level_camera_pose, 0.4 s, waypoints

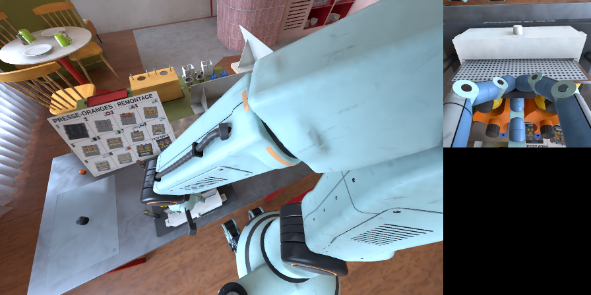R -104 513 118, 0 99 11, -99 -2 14, 7, tips 0 -9 144, 7 1 143, -16 9 147. Base. Camera 1489, 0 85 53, 100 0 0
R474628279500599511401498514007t500500500i500500500m500500500 B500500500

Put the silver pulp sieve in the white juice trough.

R474630279500599511401498514000t500506497i492502497m516489490
